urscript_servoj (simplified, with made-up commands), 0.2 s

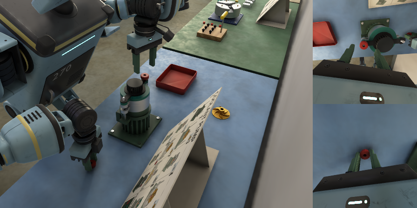R joints 111 61 -91 132 -99 86 -122, 383 -249 18, 1 0 -100, -23 97 0, 28. L joints 136 20 -78 105 110 -102 -108, 414 40 236, -1 -1 -100, -29 -96 1, 60. Torso joints 366. Base. Camera 793 -614 707, -34 68 -65, 88 47 3
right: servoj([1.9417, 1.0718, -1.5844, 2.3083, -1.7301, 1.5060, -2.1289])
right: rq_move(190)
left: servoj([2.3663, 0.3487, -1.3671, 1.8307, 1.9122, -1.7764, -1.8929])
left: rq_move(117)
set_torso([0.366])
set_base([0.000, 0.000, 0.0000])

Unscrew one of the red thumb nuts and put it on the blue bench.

right: servoj([1.9316, 1.0705, -1.5928, 2.3053, -1.7457, 1.4962, -2.1289])
right: rq_move(158)
left: servoj([2.3670, 0.3460, -1.3670, 1.8270, 1.9118, -1.7769, -1.8937])
left: rq_move(156)
